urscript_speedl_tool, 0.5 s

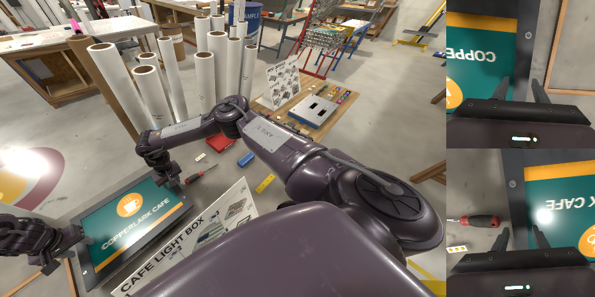R -235 644 316, 0 100 0, -74 0 -67, 48. L -512 644 65, 0 100 0, -74 0 -67, 48. Base. Head -32 50. Camera 1588, 0 77 64, 100 0 0

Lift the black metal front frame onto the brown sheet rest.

speedl(in_tool([0.000, -0.002, 0.001, 0.00, -0.01, 0.00]), a=5) # right
rq_move(236) # right
speedl(in_tool([-0.001, 0.003, 0.002, 0.00, 0.01, 0.00]), a=5) # left
rq_move(237) # left
set_base([0.000, 0.000, 0.000])
set_head([0.00, 0.00])
